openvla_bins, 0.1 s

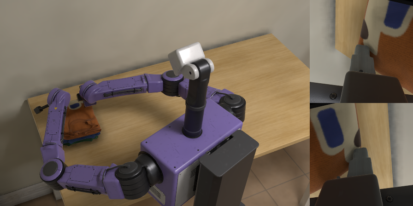R -311 -23 1976, -26 10 96, -26 -97 3, 0. L -433 7 1940, -26 10 96, 25 97 -4, 0. Base. Camera 1466, 3 -71 -70

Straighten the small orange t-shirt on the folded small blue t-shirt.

130 133 127 128 128 128 0 130 132 127 128 128 128 0 128 128 128
